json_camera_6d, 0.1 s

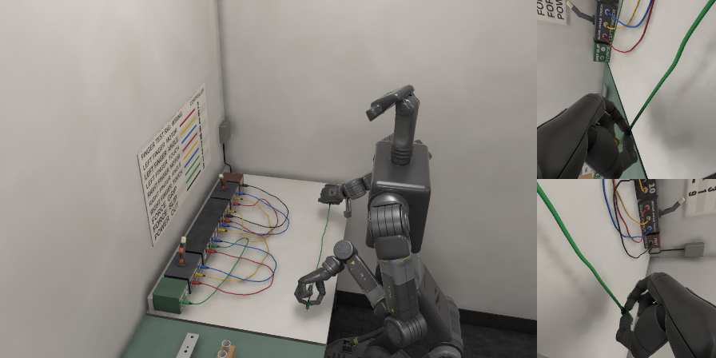R 267 102 2191, 14 32 94, -97 -12 19, 1, tips 18 35 106, 19 57 108, 7 45 62, -11 43 56, -22 42 51. L 129 423 1677, -14 98 -13, 98 12 -19, 2, tips 18 -35 106, 18 -57 108, 7 -45 62, -10 -42 56, -22 -42 51. Base. Camera 1296, -1 -85 -53
{"right": {"position": [0.267, 0.102, 2.191], "rotation": [-0.172, 0.940, -0.295, -0.975, -0.119, 0.190], "gripper": 0.001, "thumb": [0.018, 0.035, 0.106], "index": [0.019, 0.057, 0.108], "middle": [0.007, 0.045, 0.062], "ring": [-0.011, 0.043, 0.056], "little": [-0.022, 0.042, 0.051]}, "left": {"position": [0.129, 0.423, 1.677], "rotation": [0.168, 0.153, 0.974, 0.975, 0.119, -0.187], "gripper": 0.002, "thumb": [0.018, -0.035, 0.106], "index": [0.018, -0.057, 0.108], "middle": [0.007, -0.045, 0.062], "ring": [-0.010, -0.042, 0.056], "little": [-0.022, -0.042, 0.051]}, "base": [0.000, 0.000, 0.000]}

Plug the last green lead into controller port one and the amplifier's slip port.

{"right": {"position": [0.272, 0.102, 2.190], "rotation": [-0.175, 0.939, -0.295, -0.975, -0.123, 0.187], "gripper": 0.000, "thumb": [0.019, 0.044, 0.101], "index": [0.020, 0.048, 0.102], "middle": [0.007, 0.044, 0.062], "ring": [-0.011, 0.043, 0.055], "little": [-0.022, 0.042, 0.051]}, "left": {"position": [0.133, 0.422, 1.676], "rotation": [0.166, 0.153, 0.974, 0.975, 0.123, -0.185], "gripper": 0.000, "thumb": [0.019, -0.044, 0.101], "index": [0.020, -0.048, 0.103], "middle": [0.007, -0.045, 0.062], "ring": [-0.011, -0.043, 0.055], "little": [-0.022, -0.042, 0.051]}, "base": [-0.002, 0.000, 0.000]}
